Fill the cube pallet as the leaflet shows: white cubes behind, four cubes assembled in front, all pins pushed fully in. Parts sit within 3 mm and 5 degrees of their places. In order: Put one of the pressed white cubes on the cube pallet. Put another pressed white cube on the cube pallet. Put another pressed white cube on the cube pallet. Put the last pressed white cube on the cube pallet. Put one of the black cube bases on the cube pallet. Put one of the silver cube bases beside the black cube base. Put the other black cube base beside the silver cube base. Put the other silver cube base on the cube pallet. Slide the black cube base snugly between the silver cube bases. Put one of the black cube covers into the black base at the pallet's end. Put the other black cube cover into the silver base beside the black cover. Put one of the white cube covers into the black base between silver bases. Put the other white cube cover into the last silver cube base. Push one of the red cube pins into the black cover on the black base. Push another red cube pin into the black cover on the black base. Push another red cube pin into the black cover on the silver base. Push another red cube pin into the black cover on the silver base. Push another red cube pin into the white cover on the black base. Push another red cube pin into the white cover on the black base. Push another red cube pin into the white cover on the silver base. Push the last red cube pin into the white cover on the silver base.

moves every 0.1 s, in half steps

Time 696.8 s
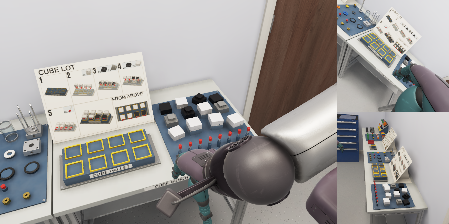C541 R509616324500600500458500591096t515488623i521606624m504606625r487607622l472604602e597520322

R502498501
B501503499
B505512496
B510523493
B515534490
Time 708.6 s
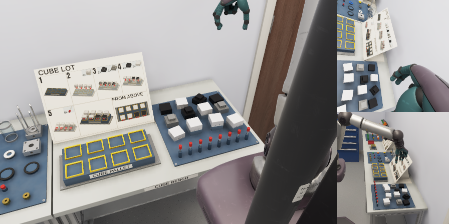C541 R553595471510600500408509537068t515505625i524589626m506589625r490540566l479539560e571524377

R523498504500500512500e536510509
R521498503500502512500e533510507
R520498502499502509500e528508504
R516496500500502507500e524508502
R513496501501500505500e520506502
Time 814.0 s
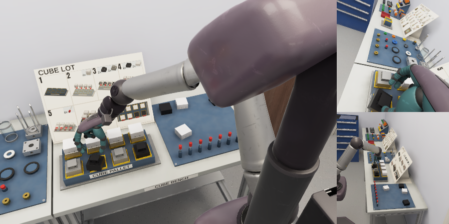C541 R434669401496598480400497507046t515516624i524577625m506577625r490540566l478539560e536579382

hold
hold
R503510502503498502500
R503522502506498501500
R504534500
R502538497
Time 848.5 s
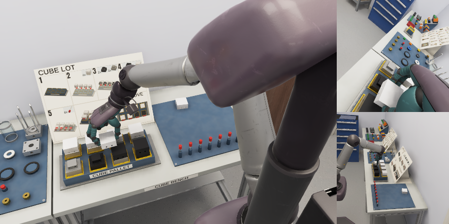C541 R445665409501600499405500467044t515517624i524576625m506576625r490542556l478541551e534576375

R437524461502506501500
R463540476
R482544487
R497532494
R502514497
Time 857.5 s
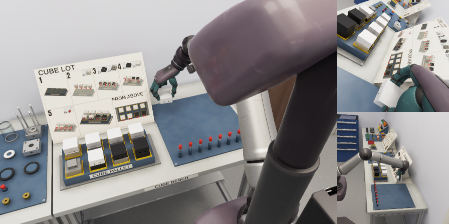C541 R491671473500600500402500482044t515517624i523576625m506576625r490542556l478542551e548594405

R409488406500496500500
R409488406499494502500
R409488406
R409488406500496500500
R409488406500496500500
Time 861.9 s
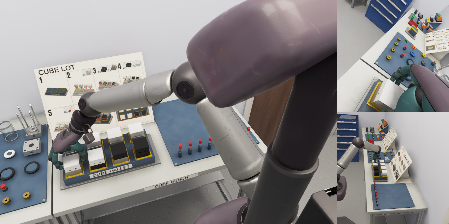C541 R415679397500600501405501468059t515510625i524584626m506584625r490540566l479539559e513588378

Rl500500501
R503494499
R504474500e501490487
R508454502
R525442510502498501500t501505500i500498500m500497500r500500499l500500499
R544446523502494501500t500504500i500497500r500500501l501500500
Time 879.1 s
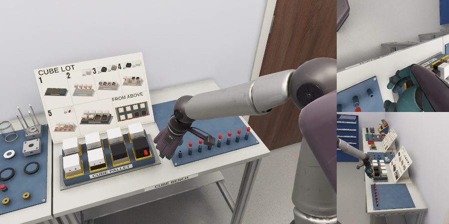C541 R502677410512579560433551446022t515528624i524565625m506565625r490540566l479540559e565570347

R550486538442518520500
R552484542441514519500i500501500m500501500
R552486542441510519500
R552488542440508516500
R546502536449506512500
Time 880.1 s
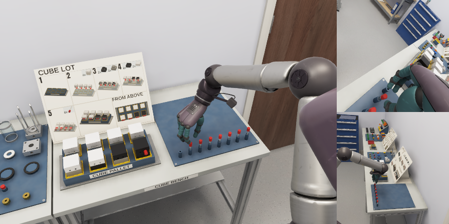C541 R517677421500600500421500439024t515528624i524566625m506566626r490540566l479540559e577585374

hold
R501514498
R501528498
R502536497
R502532497
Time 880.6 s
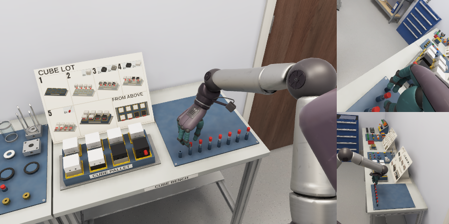C541 R517682421500600500421500439024t515528624i524566625m506566626r490540566l479540559e577587375

R501520498
hold
R501502498
Rt500505500i500496500m500495500
hold
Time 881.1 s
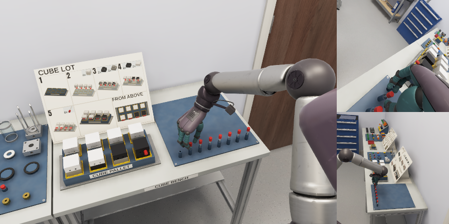C541 R517684421500600500421500439019t515530624i524564625m506564626r490540566l479540559e577588376

Ri500496500m500494500
Rt500504500i500496500m500494500
Ri500496500m500494500
Rt500504500i500495500m500494499
Rt500504500i500495500m500494499
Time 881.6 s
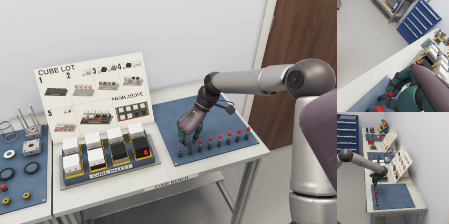C541 R517684421500600500421500439007t515535624i524558625m506556626r490540566l479540559e577588376

Rt500502500i500495500m500499500
Rt500501500i499498500m500499500
Rt501506498i499498499m500497498
Rt501511496i498496498m500494497r500500497l500500497
hold
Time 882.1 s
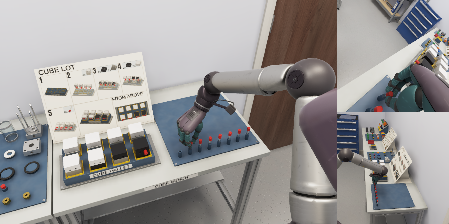C541 R517684421500600500421500439004t515537624i524557626m506554625r490540564l479540558e577588376

Ri499495498r500500497
Ri499494498r500500497l501501498
Rl501501498
Rr500500497l500501498
hold
Rr500501497l500500498
R503494499
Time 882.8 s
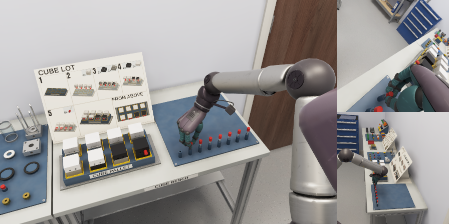C541 R517684421500600500421500439003t516537624i524556625m506554625r490541558l479541553e577588376

R503474499r500501498l500501498
R501450498
R499430495
R496428491504500498500t500509497i499495498r499501499l500500499
R487448479518498489500
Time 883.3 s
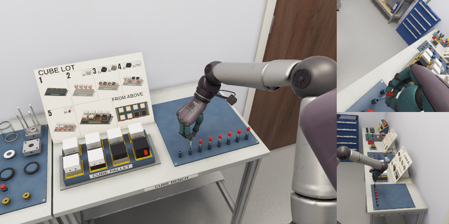C541 R517674420500600501421501439003t516537624i524556625m507554625r490541557l478542552e577583372

R475474463533496480500
R468496451544494472500
R466508450550492469500
R468514451551488467500t500512496i499494498m499494497r500501499
R466516450551484467500t500513496i498493498m499493497
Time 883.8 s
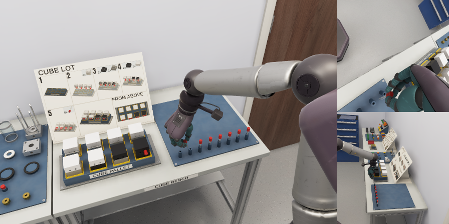C541 R510672411522591536429540442003t515537624i524556625m506554625r490542556l478542551e569573355

R466516450550482469500
R465516449549478471500t500513496
R465518449548474472500i499492497
R465520452547470474500
R464522454545466478500
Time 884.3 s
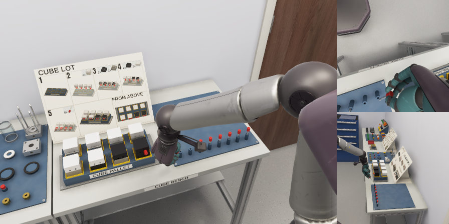C541 R502676402529563572453575453001t515538624i525556626m506552625r490543556l478542551e559570343

R463522456545462482500
R464522458545458487500
R463522460543456490500t500510496i498493497m500497498
R464522463541454496500t500511496
R464522466541454501500t500512496i497492497m500496498
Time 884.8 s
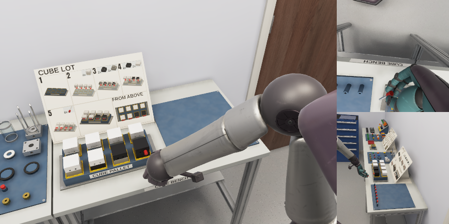C541 R492680394505533594473591470001t515539624i525556625m506552624r490543556l478542551e549570335

R466522467540454502500t500510497m500497499
R467522469541454505500t500511496m500496498
R467520474539456509500i498491497
R469518478535460511500t500512496i498490496
R480512484523472509500
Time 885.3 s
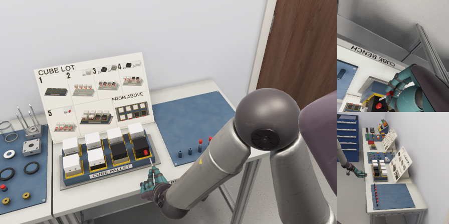C541 R484684389475506597476596488000t515539624i524557626m506552624r490543556l478542551e538574331

hold
R498500496503494502500t499510497i498492497m500497499
Rt499508498i498493498m500498500
hold
Rm500498499
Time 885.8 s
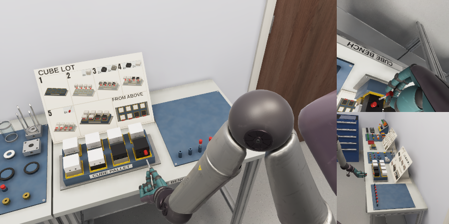C541 R482684387468500595475596491001t515538624i524557626m506552625r490543556l478542551e536575332

hold
R502496501
R492490507499500502500
R481486512499502502500
R476482518497502501500
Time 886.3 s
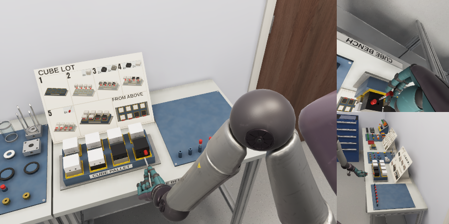C541 R480683389469501595474596491001t515538624i524557626m506552625r490543556l478542551e536575332

R476484518
R482486519
R490494517
R495498516
R496500514
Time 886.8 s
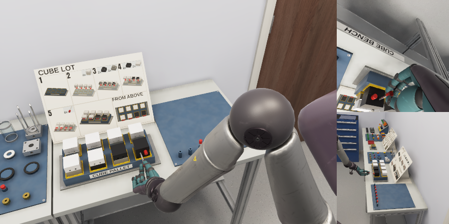C541 R477681393469502595474596490001t515538624i524557626m506552625r490543556l478542551e536575332

R497498512
R497498512
hold
hold
hold
hold
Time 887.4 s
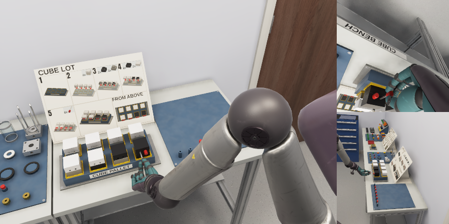C541 R476681395469502595474596490001t515538624i524557626m506552625r490543556l478542551e536575333

R496498514
R493498528
R489498540i498492497
R489498540
R490500533
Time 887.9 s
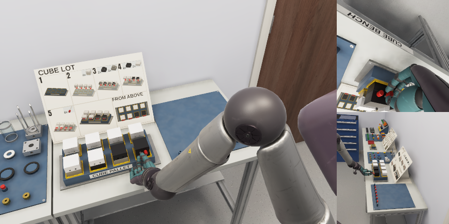C541 R474681401469502595474596490001t515538624i524556626m506552625r490543556l478542551e535576336

R492500526t500506498i498494498m500499500
R496498514t500502499i499498499
Rt500499500i500501500m500501500
Rt500497500i500503500m500504500
Rt500495500i500505500m500506500
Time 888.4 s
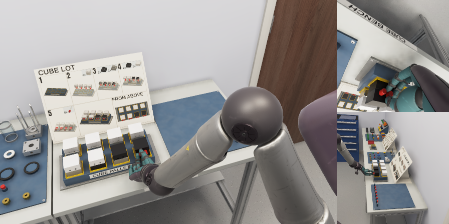C541 R473681405469502595474596490006t515536624i524559626m506554625r490543556l478542551e534577337

Rt500492500i500508500m500512500r500499504l501499504
Rt500492500i500507500l500499503
Rt500496500m500505500r500498506l501498506
Rt500501500i499503500r500499503l500499503
Rl500500503
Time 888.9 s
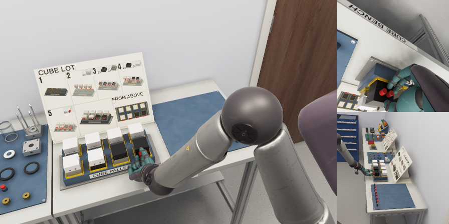C541 R473681405469502595474596490021t515529624i523566625m506564625r490541562l478540557e534577337

Rm501499500r500500502l500500502
Ri500500499l501499503
Ri500499500r500500502l501500501
Ri501498500r500500502l501500501
R504498498i501497501r500500502
R506498485
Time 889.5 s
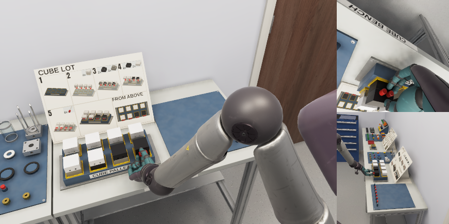C541 R473681405469502595474596490018t515530624i524564626m507563625r490540565l479539560e534577337

R510498475
R513494473
R517490482
R520486493502502501500
R520482502
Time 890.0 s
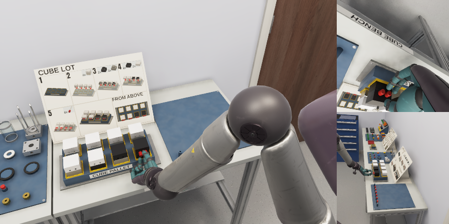C541 R476680401470501595474596491018t515530624i524563626m507563625r490540566l479539560e536575335

R516484509
R507490511
hold
hold
hold
hold
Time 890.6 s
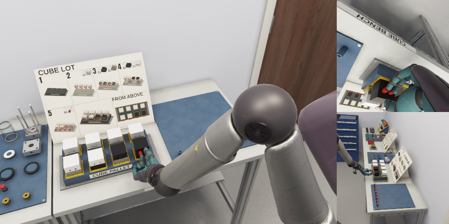C541 R477678402470501595474596491018t515530624i524563626m507563625r490540566l479539560e538575335

Ri499501500
R504498498
R510498478
R520498461498504499500
R533494466488514497500
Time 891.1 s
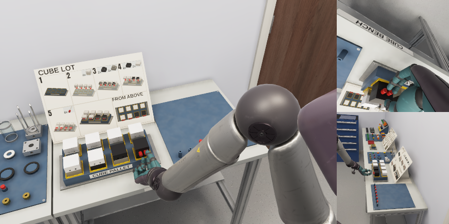C541 R478678399471501596474596491018t515530625i523563626m507563625r490540566l479539560e539574334

R546490485476528493500i501500500m500501500
R551488508466538492500e540482495
R549488519460544493500t500499500i500501500e539488516
R549488526456546496500
R550488529455548497500i500501500
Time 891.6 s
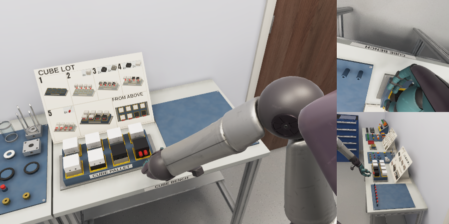C541 R491677401502529596473592472020t515530625i523564626m507564625r490540566l479539560e547570333

R552488530454548503500
R555490532454548508500t500499500m500501500
R558488536453546514500
R559488539451542518500
R559488541450538522500
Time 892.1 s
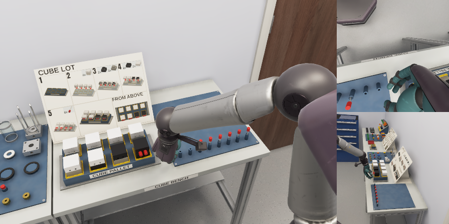C541 R503676408527560576456577455021t515529625i524565626m507565625r490540566l479539560e556570342

R558488543450534527500i500501500m500501500
R560488544450528531500
R557488545448524534500t500499500
R557490545447520536500
R557490545447516536500i500501500
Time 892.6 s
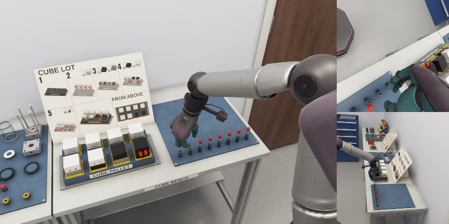C541 R517674417520592535428538442023t515528625i524566626m507566625r490540566l479539560e568573354

R557492545445512535500
R555494541448508534500
R545508533457506526500
R534522525471504518500
R519522511483502509500
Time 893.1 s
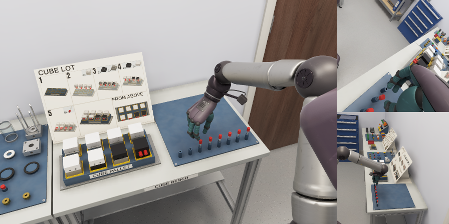C541 R526676424500600502420501439023t515528625i524566626m507566625r490540566l479539560e579583371

hold
hold
hold
hold
R501514498501498498500
R502528497
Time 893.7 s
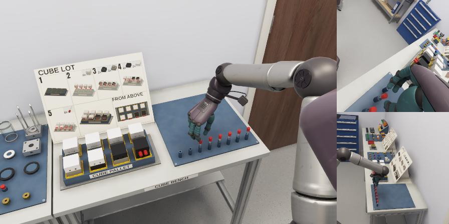C541 R527678424500600500421500439023t515528625i524566626m507566625r490540566l479539560e580585373

R502536497
R501532498
R501522498
hold
hold
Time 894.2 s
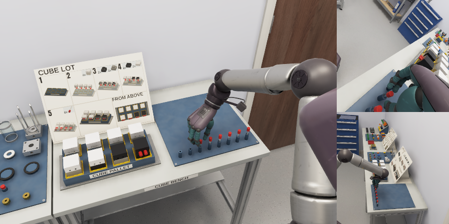C541 R527684424500600500421500439023t515528625i524566626m507566625r490540566l479539560e580587376

Rt500506500i500494500m500495500
hold
Rt500506500i500494500m500495500
Rt500505500i500494500m500495500
Rt500505500i500494500m500495500
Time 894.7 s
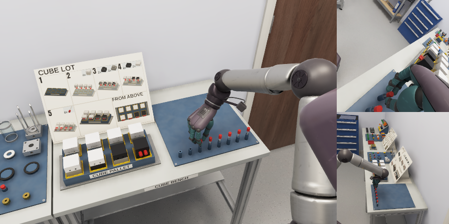C541 R527684424500600500421500439010t515535625i524559626m507560625r490540566l479539560e580587376

Rt500505500i500493500m500495500
Rt500501500i500496500m500499500
Rt501507497i499496498m499498498l500500499
Rt502512495i498495497m499495497r500500497l500500497
Rt502514495i498495497
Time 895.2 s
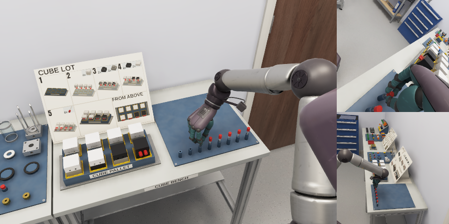C541 R527684424500600500421500439003t515538624i524555626m506557625r490540564l479539558e580587376

Rt501509497r500500497l501500497
Rr500500497l501501498
Rl501501498
Rr500500497l500500498
hold
Rr500501497l500500498
R501494498
